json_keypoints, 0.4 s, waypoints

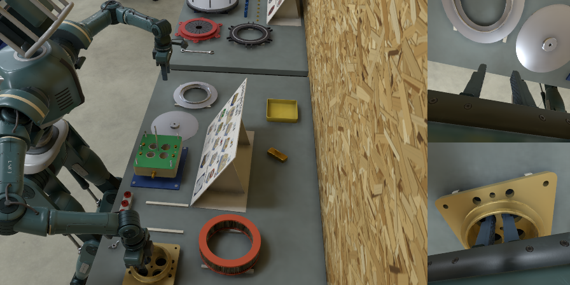R 443 -454 845, 8 0 -100, 0 100 0, 14. L 373 360 982, 0 0 -100, 0 -100 0, 43. Base. Camera 743 -1135 2019, -8 72 -68, 99 10 -1
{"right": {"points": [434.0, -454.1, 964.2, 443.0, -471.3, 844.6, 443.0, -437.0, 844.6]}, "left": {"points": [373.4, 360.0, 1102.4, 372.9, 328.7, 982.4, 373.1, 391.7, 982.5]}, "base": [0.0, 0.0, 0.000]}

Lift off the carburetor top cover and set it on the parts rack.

{"right": {"points": [433.1, -454.3, 966.2, 443.0, -464.2, 846.6, 443.0, -444.2, 846.6]}, "left": {"points": [373.6, 361.0, 1102.7, 373.2, 329.6, 982.7, 373.4, 392.7, 982.8]}, "base": [-0.6, 0.0, 0.000]}
